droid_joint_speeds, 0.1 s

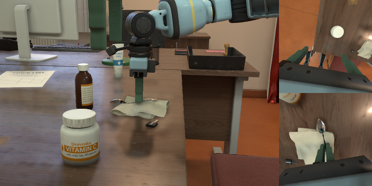R joints 112 76 -89 98 85 -80 20, 480 -479 25, 1 0 -100, 5 -100 0, 7. L joints 138 0 -85 79 -77 98 -100, 482 -73 236, 0 0 -100, 0 -100 0, 110. Torso joints 305. Camera 378 409 283, 11 -96 -26, -99 -11 1

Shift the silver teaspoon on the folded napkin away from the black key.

[0.01, 0.03, 0.03, -0.06, 0.02, -0.03, -0.04, 0.94, 0.00, 0.01, 0.00, 0.00, 0.00, 0.00, 0.00, 0.00, 0.000]
